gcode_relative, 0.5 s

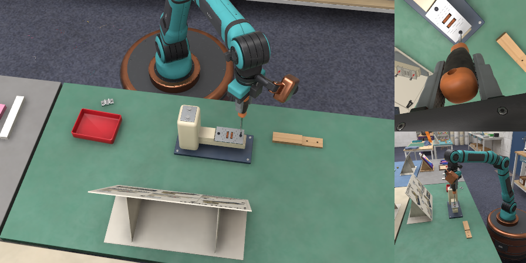R 724 359 252, 0 0 -100, -83 56 0, 33. Camera 1518 351 1295, -54 -9 -83, -14 99 -2

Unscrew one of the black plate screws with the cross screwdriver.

G91 G1 X0.7 Y1.5 Z-0.1 A-0.1 B0.1 C-56.2 S23.7
